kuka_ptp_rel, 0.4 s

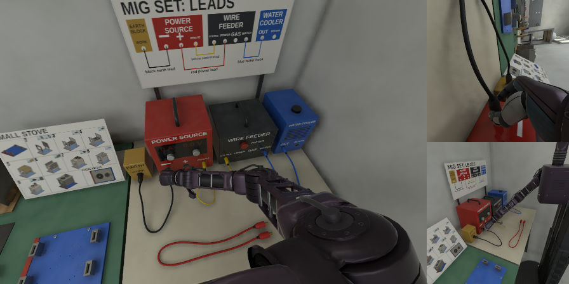R joints 36 22 -73 65 11 -15 -16, 555 -33 49, 65 -15 -74, 23 97 0, 9, tips 11 25 104, 13 55 105, 5 38 53, -9 36 47, -18 35 43. Torso joints 891. Base. Head -27 50. Camera 120 -37 758, 57 -29 -77, -45 -89 0

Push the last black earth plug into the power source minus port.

PTP_REL {A1 0.47, A2 -1.44, A3 0.82, A4 -2.40, A5 -0.04, A6 -0.04, A7 0.30}
GRIP(0.0)
SET_thumb({thumb_x 1.6, thumb_y -0.1, thumb_z 0.4})
